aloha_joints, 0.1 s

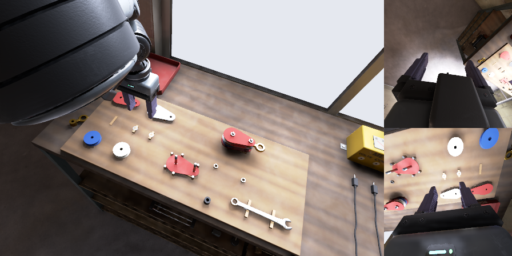R joints 11 118 -29 116 -63 17 135, 308 -552 161, 0 0 -100, 42 91 0, 54. L joints 129 -3 -115 66 -84 46 153, 527 -7 349, 0 0 -100, 0 -100 0, 94. Torso joints 547. Camera -86 -631 632, 57 -10 -82, -5 -99 9
[2.253, -0.059, -2.010, 1.152, -1.460, 0.808, 2.671, 1.00, 0.188, 2.060, -0.509, 2.024, -1.098, 0.302, 2.363, 0.58, 0.547]

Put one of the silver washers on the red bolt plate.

[2.253, -0.058, -2.010, 1.153, -1.460, 0.808, 2.671, 1.00, 0.167, 2.019, -0.539, 2.000, -1.072, 0.265, 2.344, 0.44, 0.546]
